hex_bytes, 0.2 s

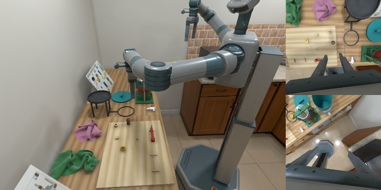R 392 257 1364, 0 100 0, 63 0 78, 128. L -72 511 872, 0 100 1, -14 -1 99, 50. Base. Camera 771, -1 51 86, 100 1 0

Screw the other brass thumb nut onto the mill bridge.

8008008008008008000008D965A91980B7FC6309CC800800800
